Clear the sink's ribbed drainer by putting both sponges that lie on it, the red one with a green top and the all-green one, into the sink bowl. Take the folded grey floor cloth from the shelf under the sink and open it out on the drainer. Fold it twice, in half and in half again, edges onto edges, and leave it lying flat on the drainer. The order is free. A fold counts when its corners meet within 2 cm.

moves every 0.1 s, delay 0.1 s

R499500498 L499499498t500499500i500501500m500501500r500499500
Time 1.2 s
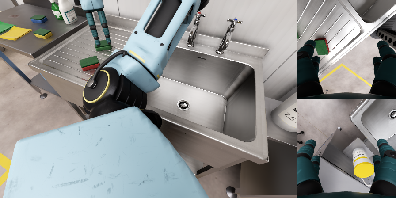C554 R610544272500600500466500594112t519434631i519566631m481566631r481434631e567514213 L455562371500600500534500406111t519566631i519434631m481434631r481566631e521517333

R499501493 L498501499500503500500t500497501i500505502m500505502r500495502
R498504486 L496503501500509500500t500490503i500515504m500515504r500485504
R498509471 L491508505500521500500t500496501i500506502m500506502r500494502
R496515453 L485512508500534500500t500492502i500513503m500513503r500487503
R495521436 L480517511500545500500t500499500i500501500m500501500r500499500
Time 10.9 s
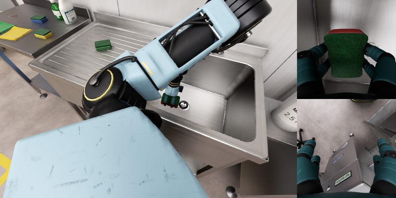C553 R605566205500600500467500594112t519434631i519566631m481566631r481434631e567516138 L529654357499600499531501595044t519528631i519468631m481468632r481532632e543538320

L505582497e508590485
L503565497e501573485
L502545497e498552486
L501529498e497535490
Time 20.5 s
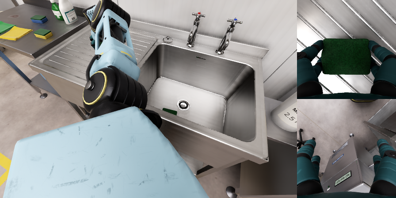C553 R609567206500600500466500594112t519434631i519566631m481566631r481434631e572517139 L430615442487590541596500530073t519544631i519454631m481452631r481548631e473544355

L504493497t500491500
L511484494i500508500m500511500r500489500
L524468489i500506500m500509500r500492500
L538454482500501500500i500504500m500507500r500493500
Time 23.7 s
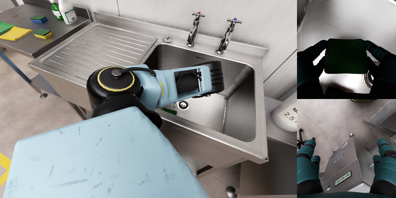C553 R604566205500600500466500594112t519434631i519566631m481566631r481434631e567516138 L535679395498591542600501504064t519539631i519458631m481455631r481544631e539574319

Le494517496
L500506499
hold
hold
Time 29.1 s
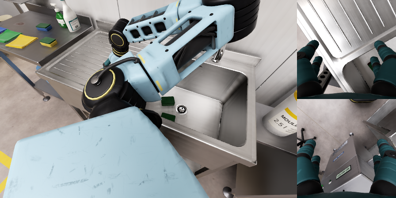C553 R607566206500600500466500594112t519434631i519566631m481566631r481434631e569516139 L457606369473594522581510558104t519560631i519440631m481440631r481560631e534525329

L415513460495477504500t500496500i500504500m500504500r500496500e450514554
L416516459495477504500t500498501i500504501m500504501r500497501
L417518458495477504500t500495501i500508501m500508501r500492501
L418520456495478504500t500497499i500502499m500502499r500498499
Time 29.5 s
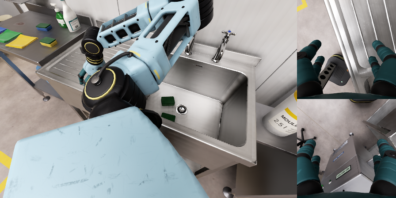C553 R607566206500600500466500594112t519434631i519566631m481566631r481434631e570516139 L432611357467594510564515575095t519557632i519445632m481445632r481556632e517530346

L419520455495478504500t500498499i500502499m500502499
L419521455495478504500t500498499i500501499m500501499r500500499
L420521455496478504500t500496499i500503499m500503499r500497499
L422520456496478504500t500496500i500504500m500504500
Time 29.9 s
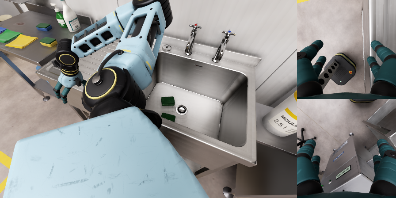C554 R608570205500600500466500594112t519434631i519566631m481566631r481434631e571520139 L409621344463593496545521587087t519553631i519449631m481449631r481553631e496543356

L426519458496479504500t500497500r500496500
L439515465497483504500t500496500i500505500m500505500r500496500
L455511474498488503500t500493501i500510501m500510501r500491501
L473506484t500499500i500499500m500499500r500499500
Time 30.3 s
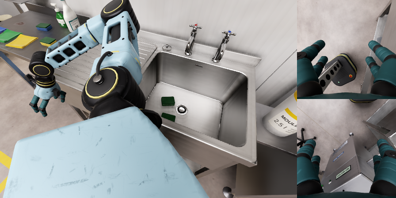C554 R608570206500600500466500594112t519434631i519566631m481566631r481434631e571520139 L387627332462591485525526593077t519547631i519454631m481454631r481548631e476550357

L487502492499497502500t500502500i500497500m500497500
hold
L498500498
hold
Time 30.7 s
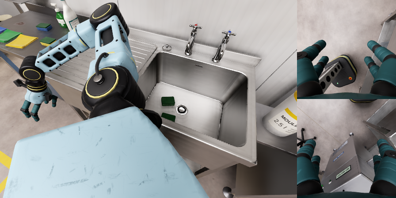C554 R608570206500600500466500594112t519434631i519566631m481566631r481434631e571520139 L383628329462591482521527594078t519548631i519453631m481453631r481547631e473551356

hold
hold
hold
Le501504501
Re500500500 Le504511501
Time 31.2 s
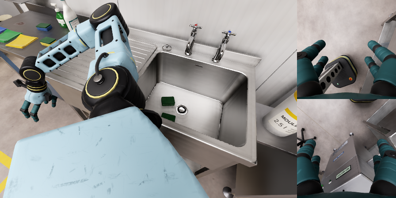C554 R608570206500600500466500594112t519434631i519566631m481566631r481434631e571520139 L382628329461590482521528594079t519548631i519453631m481453631r481548631e473551356

Re500500500 Le506517501
Le507523500
Le507525500
Le507528499
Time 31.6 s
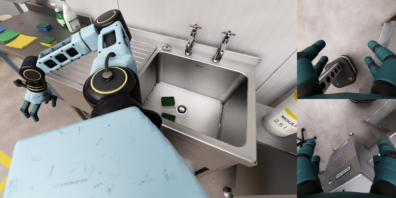C554 R608570206500600500466500594112t519434631i519566631m481566631r481434631e571520139 L382628329461590482521528594079t519548631i519453631m481453631r481548631e475557357

L500500499e508531498
Le508535496
Le508541493
Le507545490
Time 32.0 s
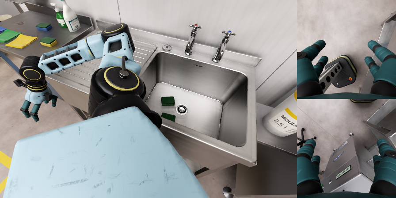C554 R608570206500600500466500594112t519434631i519566631m481566631r481434631e571519139 L383628330461590482521527594079t519548631i519452631m481453631r481548631e477567356

Le505550485
Le503554480
Le500558473
Le497560466
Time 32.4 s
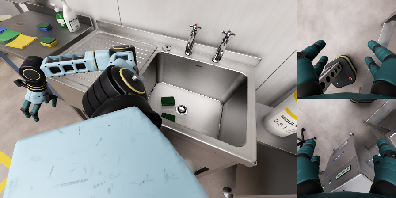C554 R608570206500600500466500594112t519434631i519566631m481566631r481434631e571520139 L383628330461590482521527594079t519548631i519452631m481452631r481548631e479583350

Le492559460
Le488556454
Le484552449
L499500498e480546445
